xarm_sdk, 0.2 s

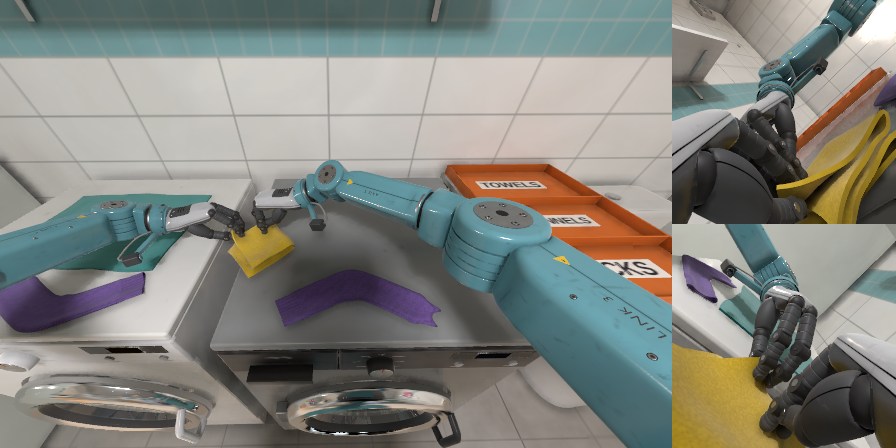R 621 175 33, 6 40 -91, 15 90 41, 0, tips 14 59 117, 21 43 123, 4 49 125. L 600 235 33, 17 -65 -74, -19 72 -67, 1, tips 15 -38 124, 21 -55 125, 4 -54 125. Base. Head 0 40. Camera 208 0 395, 76 0 -65, 0 -100 0
right.set_servo_cartesian([620.9, 175.5, 33.4, 156.0, -0.2, 170.6])
right.set_gripper_position(0)
right.move_thumb(13.5, 59.2, 117.1)
right.move_index(20.9, 42.6, 122.8)
right.move_middle(3.8, 48.5, 124.6)
left.set_servo_cartesian([600.1, 235.2, 33.3, -138.0, 0.0, -164.9])
left.set_gripper_position(12)
left.move_thumb(14.8, -38.2, 123.7)
left.move_index(21.1, -55.3, 125.0)
left.move_middle(3.9, -53.9, 125.0)
base.move(0.0, 0.0, 0.0)
head.move(0.0, 40.2)

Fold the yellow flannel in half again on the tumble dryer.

right.set_servo_cartesian([620.9, 175.8, 30.2, 156.0, -0.2, 170.6])
right.move_thumb(18.4, 72.2, 109.3)
right.move_index(18.0, 26.8, 113.8)
right.move_middle(5.0, 37.4, 118.4)
left.set_servo_cartesian([600.0, 235.3, 33.3, -138.0, 0.0, -164.9])
left.set_gripper_position(0)
left.move_thumb(15.9, -46.1, 121.6)
left.move_index(20.6, -50.9, 123.0)
left.move_middle(4.3, -50.5, 124.3)
base.move(0.0, -0.1, 0.0)
head.move(0.1, 40.1)
